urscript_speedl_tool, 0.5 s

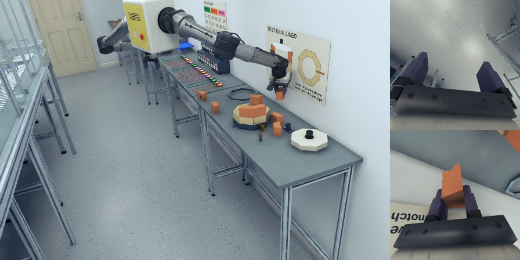R 382 650 1533, 15 95 27, -86 0 51, 31. L -419 684 2354, 0 100 0, 89 0 -46, 94. Base. Camera 1636, -6 48 88, 99 12 0

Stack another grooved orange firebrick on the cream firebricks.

speedl(in_tool([0.034, 0.126, -0.111, 0.17, 0.03, 0.50]), a=5) # right
rq_move(197) # right
speedl(in_tool([0.000, 0.000, 0.000, 0.00, 0.00, 0.00]), a=5) # left
rq_move(0) # left
set_base([0.000, 0.000, 0.000])
